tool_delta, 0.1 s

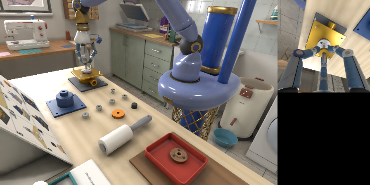R -253 285 831, 0 100 0, -82 0 -57, 25, tips 0 -19 147, 18 10 146, -18 11 146. Base. Camera 410, 3 48 88, 100 -6 0

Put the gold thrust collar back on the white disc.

R500500505500500500485t500505498i492496496m509496496 B500500500
